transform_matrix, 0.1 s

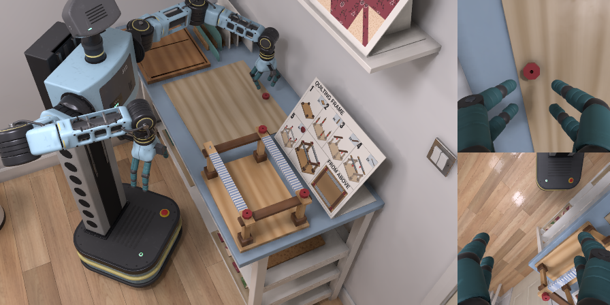R 360 -249 1138, 0 0 -100, 0 100 0, 112, tips 19 -66 131, 19 66 131, -19 66 131, -19 -66 131. L 476 500 897, 0 -1 -100, -78 -63 1, 45, tips 19 30 131, 19 -30 131, -19 -30 131, -19 30 131. Base. Camera 884 -993 2259, -23 60 -76, 93 37 1
right matrix: -1.000 -0.001 -0.002 0.360 -0.001 1.000 0.001 -0.249 0.002 0.001 -1.000 1.138; gripper: 0.112; thumb: 0.019 -0.066 0.131; index: 0.019 0.066 0.131; middle: -0.019 0.066 0.131; ring: -0.019 -0.066 0.131
left matrix: 0.626 -0.780 -0.004 0.476 -0.780 -0.626 -0.008 0.500 0.004 0.008 -1.000 0.897; gripper: 0.045; thumb: 0.019 0.030 0.131; index: 0.019 -0.030 0.131; middle: -0.019 -0.030 0.131; ring: -0.019 0.030 0.131
base: 0.000 0.000 0.000

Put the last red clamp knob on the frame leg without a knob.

right matrix: -1.000 -0.001 -0.002 0.360 -0.001 1.000 0.002 -0.250 0.002 0.002 -1.000 1.138
left matrix: 0.639 -0.769 0.003 0.476 -0.769 -0.639 -0.005 0.503 0.006 0.001 -1.000 0.895; gripper: 0.044; thumb: 0.019 0.031 0.131; ring: -0.019 0.029 0.131
